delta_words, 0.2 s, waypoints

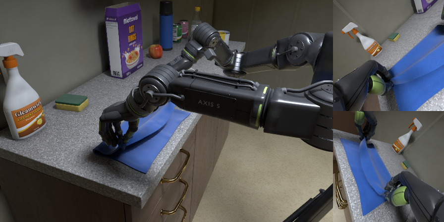R 14 392 791, -4 100 -1, -98 -4 -20, 0, tips 16 44 122, 21 60 125, 4 58 124, -12 55 122, -27 56 109. L -108 392 552, -8 99 6, 84 10 -53, 1, tips 16 -42 123, 21 -59 125, 4 -58 125, -12 -53 122, -27 -55 109. Camera 453, 0 49 87, 100 0 0

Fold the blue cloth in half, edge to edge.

R right 14 up 1 near 7t501512494i499489496m499497499r500500500l500500500 L right 14 up 1 near 7 close 1t501485493i500511496m501504498r500500500l500500500
